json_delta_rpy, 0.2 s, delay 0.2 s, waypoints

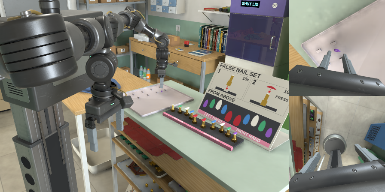R 362 -136 1097, 0 0 -100, 0 -100 0, 110. L 105 756 899, 0 1 -100, 39 -92 0, 36. Base. Camera 754 -617 1489, -45 80 -40, 87 49 -1

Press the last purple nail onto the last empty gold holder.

{"right": {"position": {"x": 0.0, "y": -0.5, "z": -0.1}}, "left": {"position": {"x": 0.5, "y": -0.4, "z": -6.5}, "rotation": {"roll": -0.2, "pitch": 0.2, "yaw": 0.1}}, "base": {"forward": 0.4, "left": 0.1, "turn_left": 0.1}}
